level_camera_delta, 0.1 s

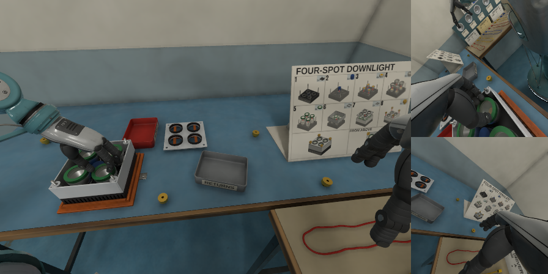R 208 188 116, 0 100 0, 46 0 89, 96, tips 15 -12 123, 21 106 124, 4 106 125. L -261 332 264, 0 100 0, -100 0 -8, 30, tips 15 -24 125, 21 -69 125, 4 -69 125. Base. Camera 438, 0 66 75, 100 0 0

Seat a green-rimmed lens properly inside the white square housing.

L500503500500500500501t500500500i500500500 B500500500
